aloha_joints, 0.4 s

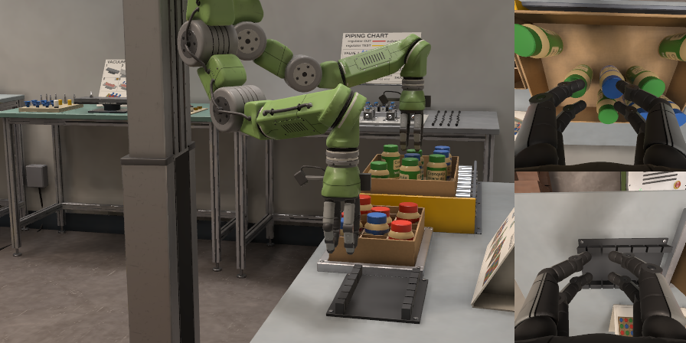R joints 41 -14 40 75 136 125 11, 363 -441 62, 0 -1 -100, 9 100 -1, 24, tips 19 -20 146, 18 20 146, -18 20 146, -18 -20 147. L joints 15 -5 52 59 130 136 19, 504 307 137, 0 0 -100, 10 99 0, 44, tips 19 30 146, 18 -30 146, -18 -30 147, -18 30 146. Torso joints 848. Base. Camera 454 -1881 474, -17 97 -19, 99 17 -1
[0.257, -0.082, 0.907, 1.034, 2.260, 2.366, 0.326, 0.35, 0.019, 0.030, 0.146, 0.018, -0.030, 0.146, -0.018, -0.030, 0.147, -0.018, 0.030, 0.146, 0.711, -0.250, 0.696, 1.312, 2.376, 2.180, 0.187, 0.19, 0.019, -0.020, 0.146, 0.018, 0.020, 0.146, -0.018, 0.020, 0.146, -0.018, -0.020, 0.147, 0.848, 0.000, 0.000, 0.000]

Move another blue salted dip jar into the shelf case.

[0.311, -0.033, 0.861, 1.010, 2.297, 2.313, 0.309, 0.35, 0.019, 0.030, 0.146, 0.018, -0.031, 0.146, -0.018, -0.030, 0.147, -0.018, 0.030, 0.146, 0.711, -0.250, 0.696, 1.313, 2.376, 2.180, 0.186, 0.19, 0.019, -0.020, 0.146, 0.018, 0.020, 0.146, -0.018, 0.020, 0.146, -0.018, -0.021, 0.146, 0.848, 0.000, 0.000, 0.000]
